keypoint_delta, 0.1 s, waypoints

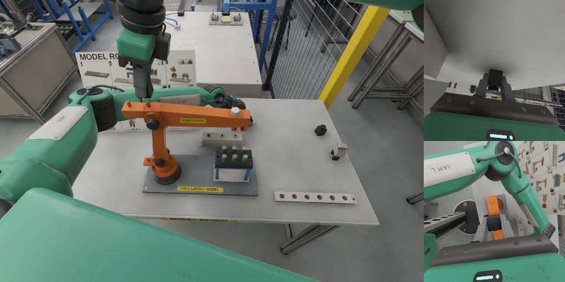R -142 253 341, -25 97 0, 4 1 100, 28. L 153 602 575, 71 70 9, -14 0 99, 27. Base. Head 17 52. Camera 624, 0 79 61, 100 0 0

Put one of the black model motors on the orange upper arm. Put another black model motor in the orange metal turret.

R497508498500499527498499472 L502500499502500475495500529 B500500500 E499500
